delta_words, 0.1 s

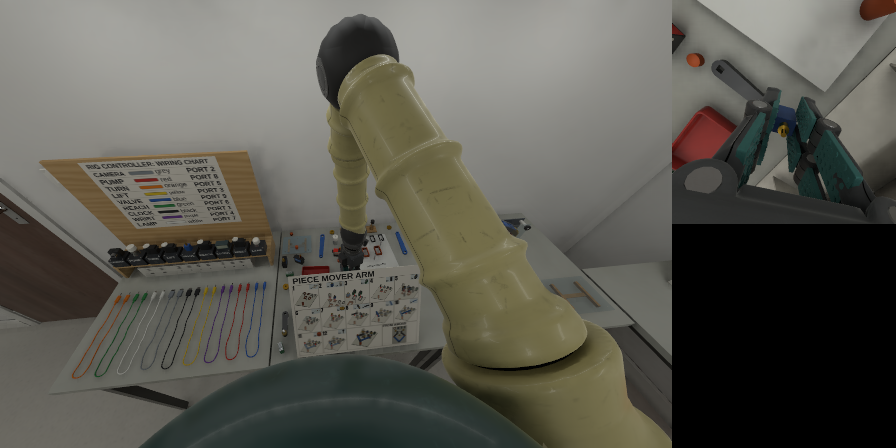R 58 768 499, 0 100 0, 47 0 -88, 19. Base. Head -5 45. Camera 855, 0 71 71, 100 0 0

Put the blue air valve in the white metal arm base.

R right 14 up 8 away 41 cw 3 close 19 B500500500
